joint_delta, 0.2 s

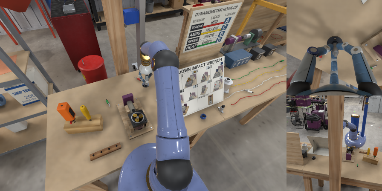R joints 22 54 11 64 -10 63 -116, 632 -165 73, 0 0 -100, -27 96 0, 9, tips 0 -11 146, 13 8 146, -10 5 146. Torso joints 593. Base. Camera 11 121 733, 59 -25 -77, -39 -92 0

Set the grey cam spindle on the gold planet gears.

R498485499511503503514501t500520488i474484482m524487482 B500500500
